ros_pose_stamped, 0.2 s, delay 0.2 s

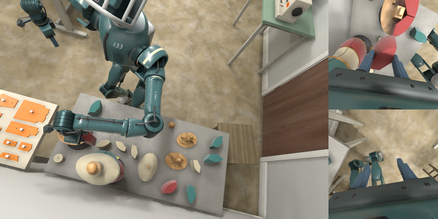R 280 -309 994, 0 0 -100, -16 -99 0, 68. L 490 233 1036, -1 -1 -100, -79 -61 1, 46. Base. Camera 441 520 1835, -35 -14 -93, -68 72 15
right_pose: {position: {x: 0.2803, y: -0.3093, z: 0.9942}, orientation: {x: 0.997, y: -0.082, z: 0.002, w: 0.000}}
right_gripper: {position: 0.0682}
left_pose: {position: {x: 0.4903, y: 0.2325, z: 1.0362}, orientation: {x: 0.897, y: -0.442, z: -0.003, w: 0.004}}
left_gripper: {position: 0.0456}
base: {forward: 0.0000, left: 0.0000, turn_left: 0.000}

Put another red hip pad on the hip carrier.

right_pose: {position: {x: 0.2806, y: -0.3095, z: 0.9941}, orientation: {x: 0.997, y: -0.083, z: 0.001, w: 0.000}}
left_pose: {position: {x: 0.5751, y: 0.1697, z: 1.0318}, orientation: {x: 0.895, y: -0.446, z: 0.000, w: 0.003}}
left_gripper: {position: 0.0349}
base: {forward: 0.0000, left: 0.0002, turn_left: 0.000}
